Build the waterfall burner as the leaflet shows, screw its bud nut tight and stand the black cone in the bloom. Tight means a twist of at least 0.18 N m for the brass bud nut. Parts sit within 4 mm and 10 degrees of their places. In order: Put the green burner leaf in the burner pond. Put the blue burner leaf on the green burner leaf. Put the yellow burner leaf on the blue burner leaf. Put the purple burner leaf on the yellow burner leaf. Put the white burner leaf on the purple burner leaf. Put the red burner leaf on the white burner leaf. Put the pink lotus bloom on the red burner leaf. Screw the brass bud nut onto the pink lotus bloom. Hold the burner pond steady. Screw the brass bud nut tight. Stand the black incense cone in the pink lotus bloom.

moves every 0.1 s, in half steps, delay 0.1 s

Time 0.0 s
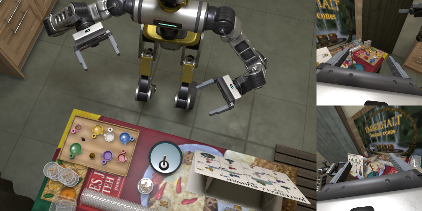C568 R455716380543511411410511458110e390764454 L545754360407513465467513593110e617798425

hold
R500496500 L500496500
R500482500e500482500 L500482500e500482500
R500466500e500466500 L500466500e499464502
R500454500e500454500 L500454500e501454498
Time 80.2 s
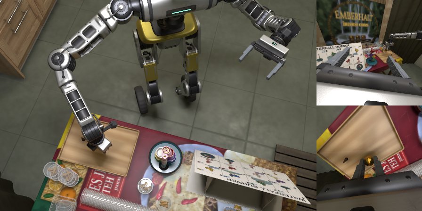C568 R444808331499600500580501440026e412739394 L590734383432513428429513569110e626778473

R588450504501462498500
R589452496500464500500
R589452488500464500500
R587454480500464500500
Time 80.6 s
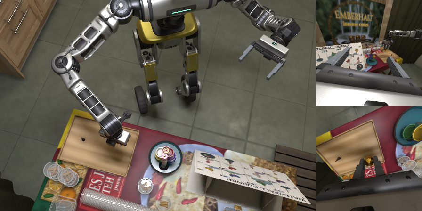C568 R463797332500600500594500465026e418738388 L590734383432513428429513569110e626778473

R586456475500464500500
R587460468500464500500
R587462461500466500500
R587464454500466500500
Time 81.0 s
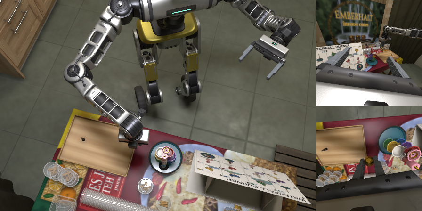C568 R482787327500600500600500492026e432737378 L590734383432513428429513569110e626778473

R583464449498466499500
R581466445498468499500
R575470444500470500500
R558478454499476502500
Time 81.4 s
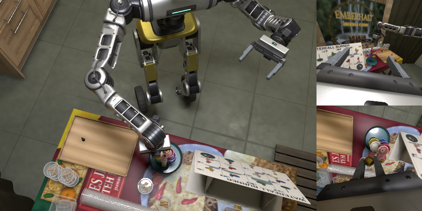C568 R501779316500600500598500517026e453732369 L590734383432513428429513569110e626778473

R540486468497484501500
R518494483498492499500
R506498494
hold
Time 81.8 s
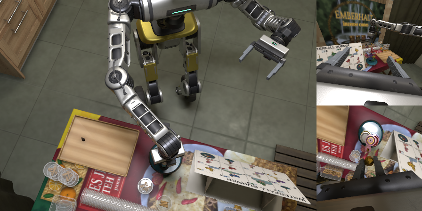C568 R510776309500600500595500531026e469728367 L590734383432513428429513569110e626778473

hold
R496500509
R494500517
R491504521
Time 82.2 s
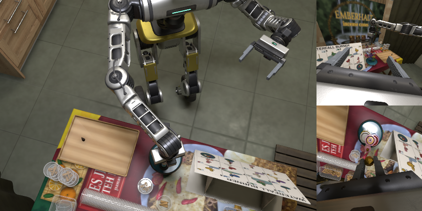C568 R510776310500600500595500530026e468728367 L590734383432513428429513569110e626778473

R494506520
R497510512500500500500
R498512506
R499514502
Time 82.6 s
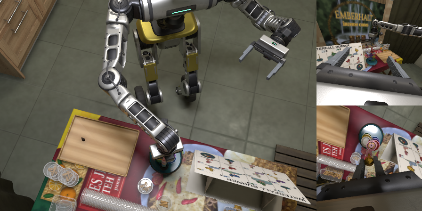C568 R509777313500600500595500531026e462730368 L590734383432513428429513569110e626778473

R500514500
R500512500
R500508500
R500508500
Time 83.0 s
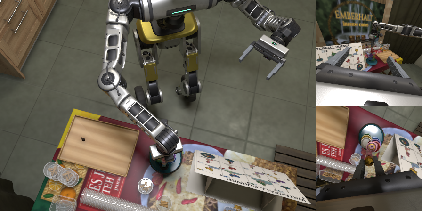C568 R509780314500600500595500530026e462731368 L590734383432513428429513569110e626778473

R500506500
R500504500
hold
hold
R500502500500544500500 L483516494504502498495
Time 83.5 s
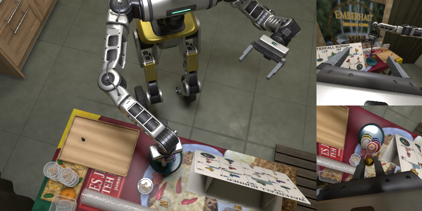C568 R509781314500600500595500530026e462732368 L590734383432513428429513569110e626778473

R500502500500586500500 L462534485508504495485
R500502500500602500500 L444550476512504493500
R502502501500604500500 L431562470514504490490
R502502501500602500500 L425568468515506488500
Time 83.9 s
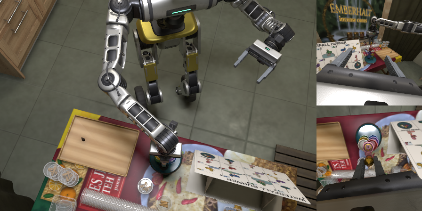C568 R509781314500600500598500479026e462732368 L582741379431519430431512571095e626778472

R502502501500602500500 L424568470517506489491
R503502499500602500500 L425570468517504489500e479516451
R503502499500604500500 L426570467515504488491e469522449
R503502499500604500500 L427570465514506490500
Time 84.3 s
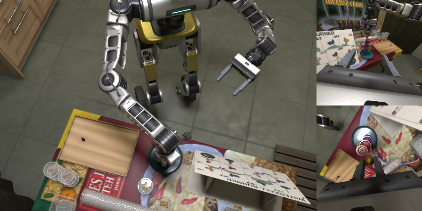C568 R509781314500600500555500416026e462733368 L566756373430532436435509575076e624780463

R503502499500602500500 L427570465514506490491
R503502499500602500500 L427570465515504488500
R503502499498604499500 L429572466513504487492
R503502499498604499500 L430572464512504489500
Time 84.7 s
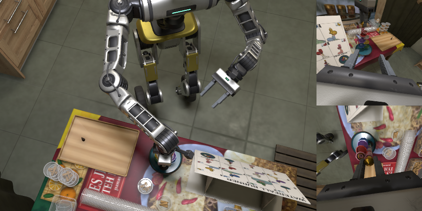C568 R509781314499600501479501402026e463734368 L549771365431545443439506579058e615784451

R503502499500602500500 L429570463512504489491
R504502498500602500500 L430570461512504489500
R501502498498604499500e502514501 L431572463512502489493
R501502498498604499500 L431572463512502489500
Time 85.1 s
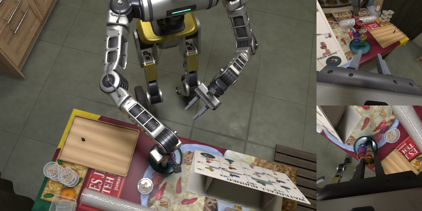C568 R509781314500600501416500445026e463735368 L534787357434555450442504581041e604786441

R504502498498602499500 L430570461511504490492
R504502498500602500500 L432570461509504489500
R503502499500604500500 L435572460509502489495e429492459
R501502498500604500500 L439574462509502489500
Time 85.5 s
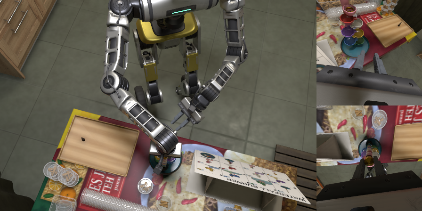C568 R509781314500600500402500521026e463737369 L518803349437565457444502583026e591786431

R501502498500602500500 L444576469507502493500
R501502498500602500500 L464564479503500495500
R500502500498604499500 L482548488
R500502500498604499500 L493526493
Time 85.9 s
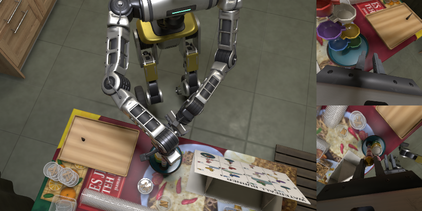C568 R509781314500600500445500584026e464739369 L507819342441570461446500584021e578783424

R499502497500602500500
R499502497500604500500
R500502500500596500500 L500500500
R500502500500560500500e507514504
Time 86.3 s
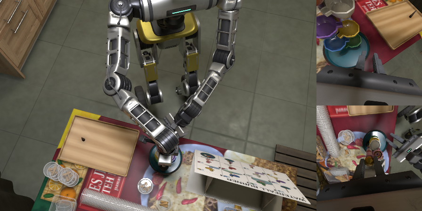C568 R509781314500600500521500598026e465740369 L506822341441570461445501584021e576783424

hold
hold
hold
R498502499500500500512
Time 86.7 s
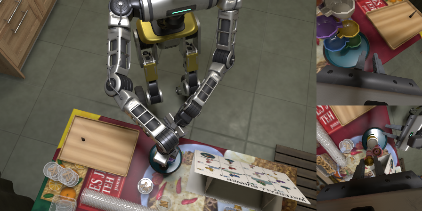C568 R509781314500600500546500589026e466742369 L506822341441570461445501584021e576783424

hold
hold
hold
R502500501500476500500 L492510495
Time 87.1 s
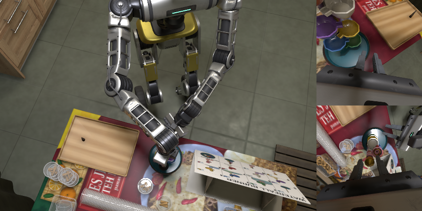C568 R509782313500600500546500589038e466742369 L506822341441571461445500584021e576783424

R502500501500432500500 L475530486
R500498500500402500500 L469538482
R498500499500396500500 L475532484
R500500500500394500500 L485520490500500500479
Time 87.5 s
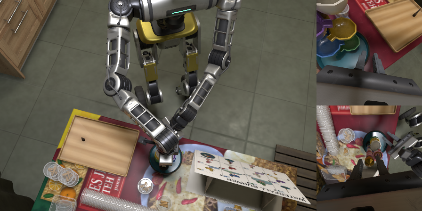C568 R509781314500600500494500600038e465741369 L501828338441571461446500584021e571781422

R500500500500394500500 L493508496
R500498500500394500500
R500500500500394500500
R500500500501394498500
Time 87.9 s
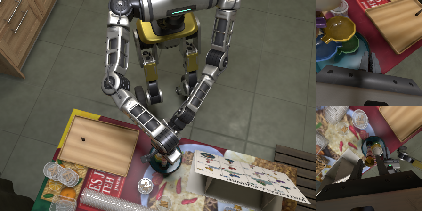C568 R509781314500600500424500565038e464739369 L500830337441571461445501584008e568779420

R500500500500394500500
R500500500500394500500
R500500500500394500500
R500500500500394500500
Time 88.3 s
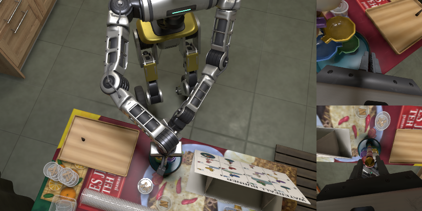C568 R509782314500600500401500489038e463737368 L500830337441571460445501584008e568779421

R500500500501394498500
R500500500501394498500
R500500500500394500500
R500500500500394500500
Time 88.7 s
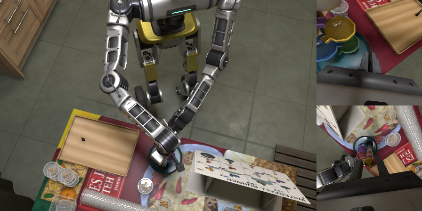C568 R509782314500600501439501421038e463735368 L500830337441571460445501583008e568779421

R500498500500394500500
R500500500500396500500
R500500500500394500500
R498500499500394500500
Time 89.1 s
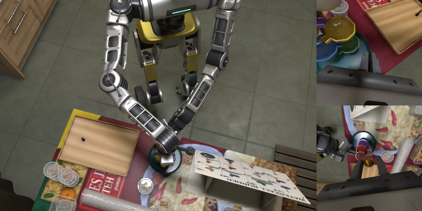C568 R509782314499600500515500401038e463733368 L500830337441571460445501583008e568779421

R500500500501394498500e500502500
R500500500500394500500
R500500500500394500500
R500500500500394500500
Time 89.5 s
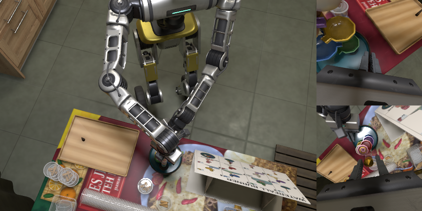C568 R509782314499600500582500443038e462733368 L500830337441571460445501583008e568779421

R498500499500394500500
R500500500500394500500
R500500500500394500500
R500500500500418500500
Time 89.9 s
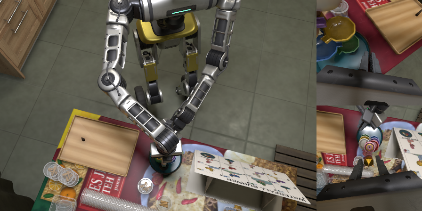C568 R509782314500600500598500520038e462732368 L500830337441571460445501583008e568779421

R500500500500462500500
hold
hold
R500500500500500500463
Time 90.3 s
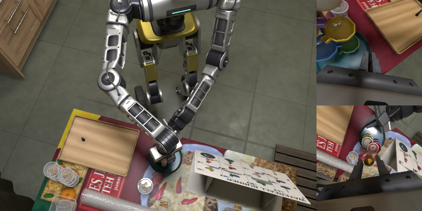C568 R509782314500600499589500545038e461731368 L500830337441571460445501583008e568779421

hold
hold
hold
R500500500500524500500
R500500500500568500500
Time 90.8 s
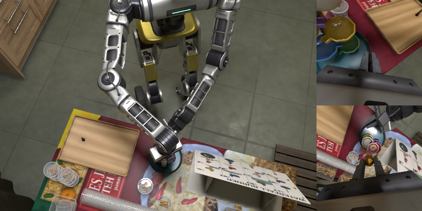C568 R509782314500600499589500545026e461731368 L500830337441571460445501583008e568779421

R500500500500598500500
R502500501500606500500
R502500501500606500500
R502500501500608500500
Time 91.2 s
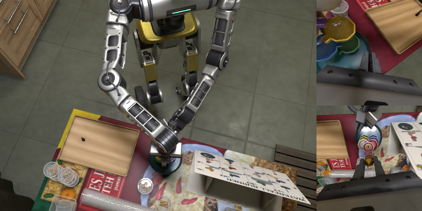C568 R509782313499600500598501483026e462732368 L500830337441571460445501584008e568779421

R502500501501608498500
R502500501501606498500e504512500
R503500499500606500500
R503500499500608500500
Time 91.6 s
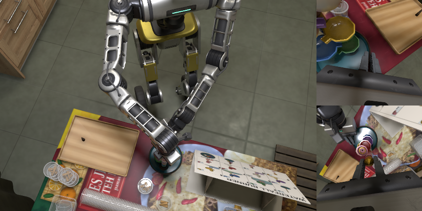C568 R509782314499600500555501416026e462733368 L500830337441571460445501583008e568779421

R500500500498608499500 L499502502
R500500500498608499500
R501500498500608500500
R502500497500608500500
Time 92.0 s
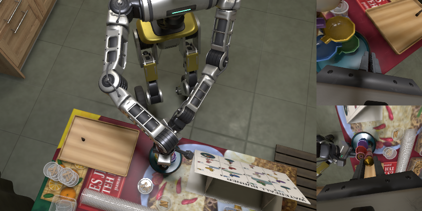C568 R509782314500600500476500403026e462735368 L500830337441571460445501583008e568779421

R504500498498606499500
R501500498498606499500
R501500498498608499500
R501500498500608500500
